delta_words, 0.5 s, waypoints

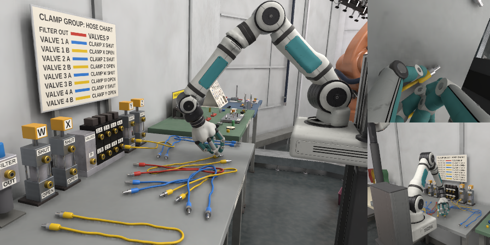R 133 362 1092, 48 84 26, 67 -17 -72, 26, tips 0 -18 146, -20 7 93, 12 16 147, -14 20 147, 12 4 124. Base. Camera 393, 0 22 98, 100 -1 0

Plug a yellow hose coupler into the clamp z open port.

R down 11 near 1 open 1t500500500i500500501m500500500r500500500l500500500 B500500500
